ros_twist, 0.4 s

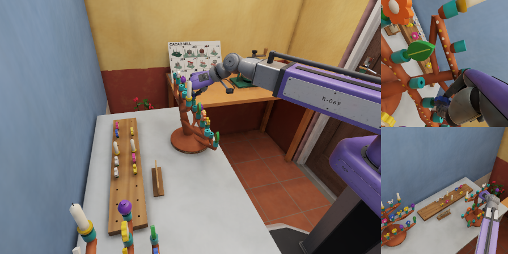R 503 -525 1044, 9 -54 -84, 100 6 7, 0, tips 15 40 123, 16 62 122, 7 33 71, -8 29 64, -17 31 56. Base. Camera 683 267 1468, -17 -78 -60, -98 18 4

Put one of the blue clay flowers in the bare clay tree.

twist: {linear: {x: 0.002, y: 0.002, z: 0.006}, angular: {x: 0.00, y: 0.00, z: 0.00}}
gripper: {position: 0.000}
thumb: {thumb_x: -0.001, thumb_y: -0.012, thumb_z: -0.001}
index: {index_x: -0.002, index_y: 0.010, index_z: 0.001}
middle: {middle_x: 0.000, middle_y: 0.000, middle_z: 0.000}
ring: {ring_x: 0.000, ring_y: 0.000, ring_z: 0.000}
little: {little_x: 0.000, little_y: 0.000, little_z: 0.000}
cmd_vel: {linear: {x: 0.000, y: 0.000}, angular: {z: 0.000}}
